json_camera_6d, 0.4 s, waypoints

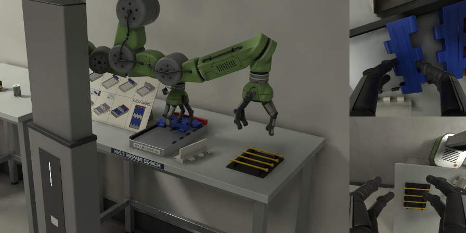R 257 31 1535, -2 94 35, -89 -18 43, 87, tips 18 -59 147, 18 44 146, -18 38 146, -18 -37 147. L 7 32 1984, -3 94 34, 77 -19 61, 29, tips 18 21 146, 18 -24 150, -18 -45 147, -18 59 147. Base. Camera 795, 1 -94 -35
{"right": {"position": [0.257, 0.031, 1.535], "rotation": [-0.461, 0.305, -0.833, -0.887, -0.175, 0.427], "gripper": 0.087, "thumb": [0.018, -0.059, 0.147], "index": [0.018, 0.044, 0.146], "middle": [-0.018, 0.038, 0.146], "ring": [-0.018, -0.037, 0.147]}, "left": {"position": [0.007, 0.032, 1.984], "rotation": [-0.635, -0.281, 0.719, 0.772, -0.190, 0.607], "gripper": 0.029, "thumb": [0.018, 0.021, 0.146], "index": [0.018, -0.024, 0.150], "middle": [-0.018, -0.045, 0.147], "ring": [-0.018, 0.059, 0.147]}, "base": [0.000, 0.000, 0.000]}

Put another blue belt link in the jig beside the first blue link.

{"right": {"position": [0.258, 0.031, 1.535], "rotation": [-0.461, 0.305, -0.833, -0.887, -0.175, 0.426], "gripper": 0.086, "thumb": [0.018, -0.059, 0.147], "index": [0.018, 0.044, 0.146], "middle": [-0.018, 0.038, 0.146], "ring": [-0.018, -0.037, 0.147]}, "left": {"position": [0.005, 0.035, 1.987], "rotation": [-0.635, -0.286, 0.717, 0.770, -0.163, 0.617], "gripper": 0.014, "thumb": [0.018, 0.010, 0.143], "index": [0.018, -0.008, 0.146], "middle": [-0.018, -0.044, 0.147], "ring": [-0.018, 0.059, 0.147]}, "base": [0.000, 0.000, 0.000]}
